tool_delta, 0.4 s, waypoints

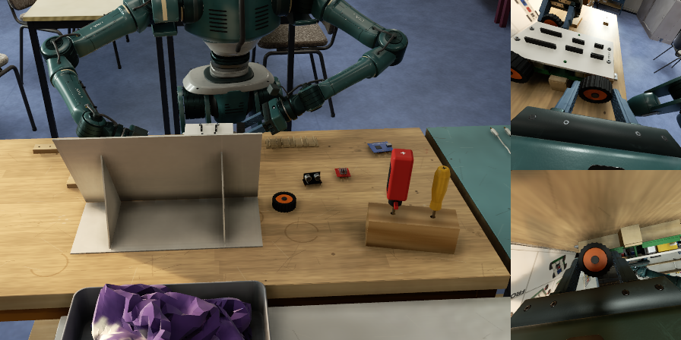R -222 789 1295, 88 47 4, -5 0 100, 56. L -33 792 1450, -88 46 -5, -6 0 100, 56. Base. Camera 844, 0 54 84, 100 0 0

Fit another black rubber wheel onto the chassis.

R500500500500500500490 L498500496500500500490 B500500500
